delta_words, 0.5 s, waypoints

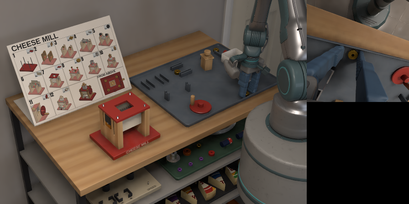R 359 1148 1631, -7 100 -5, -81 -9 -58, 38. Base. Camera 1165, 0 59 81, 100 -1 0

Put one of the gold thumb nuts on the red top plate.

R left 1 down 2 B500500500
